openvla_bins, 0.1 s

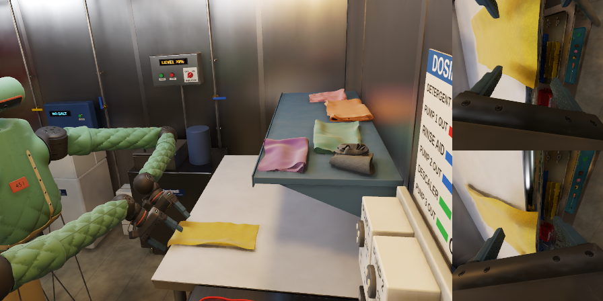R -198 317 1332, 77 59 25, -64 74 23, 90. L -177 278 1435, 70 70 -12, -53 63 57, 90. Base. Camera 1646, -8 -94 -34

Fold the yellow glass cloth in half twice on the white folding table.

131 128 126 127 129 126 209 132 129 127 127 129 126 208 128 128 128
